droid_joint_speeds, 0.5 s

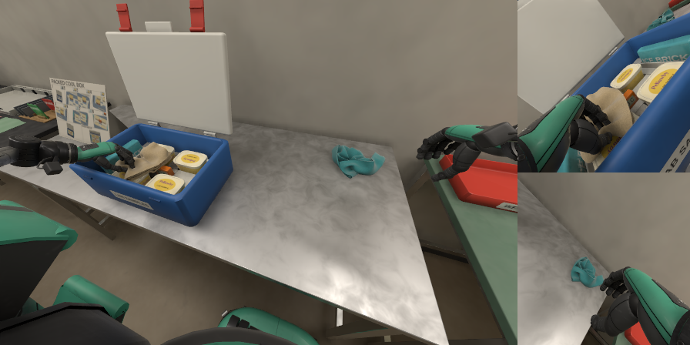R joints 57 67 -42 118 60 -65 30, 530 -237 1051, 17 5 -98, 95 26 18, 47, tips 15 16 124, 21 78 125, 4 77 125, -12 78 122, -28 80 109. L joints 81 103 -100 72 160 -49 -87, 379 638 926, 26 -10 -96, -90 33 -28, 8, tips 14 -35 124, 22 -58 126, 4 -58 126, -12 -53 122, -28 -53 109. Torso joints 276. Base. Head 20 40. Camera 119 29 1333, 66 26 -70, 34 -94 -3

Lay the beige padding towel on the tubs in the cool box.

[0.00, 0.01, 0.00, 0.00, 0.00, 0.01, 0.00, 0.51, 0.000, 0.000, 0.000, 0.000, 0.000, 0.000, 0.000, 0.000, 0.000, 0.000, 0.000, 0.000, 0.000, 0.000, 0.000, -0.04, 0.08, 0.14, 0.12, -0.16, 0.06, 0.20, 1.00, 0.002, -0.021, -0.009, -0.002, 0.013, -0.006, 0.000, 0.006, -0.003, 0.000, 0.000, 0.000, 0.000, 0.000, 0.000, 0.000, 0.000, 0.000, 0.000, 0.00, 0.00]
